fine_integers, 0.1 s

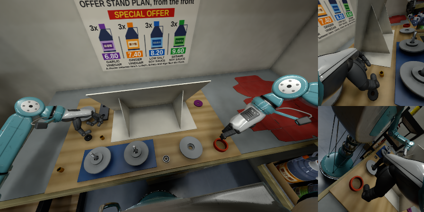R 289 -321 113, 0 0 -100, -18 98 0, 35, tips 15 13 111, 15 82 112, 6 43 74. L 435 227 62, -36 -30 -88, -65 76 0, 17, tips 17 -25 106, 17 -69 107, 6 -44 75. Base. Camera 130 -13 526, 65 -11 -75, -16 -99 0
28937,-32117,11339,2804,-31284,-51,3454,1476,1290,11101,1532,8161,11187,630,4326,7416,43468,22663,6224,9234,-25087,2243,1659,1664,-2480,10638,1709,-6923,10749,617,-4355,7453,0,0,0

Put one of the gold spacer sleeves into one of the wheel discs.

28966,-32082,11256,2792,-31288,-59,3459,1467,1223,11184,1535,8157,11192,631,4364,7380,43488,22678,6225,9233,-25087,2236,1661,1675,-2436,10659,1711,-6929,10743,618,-4365,7389,4,-2,0
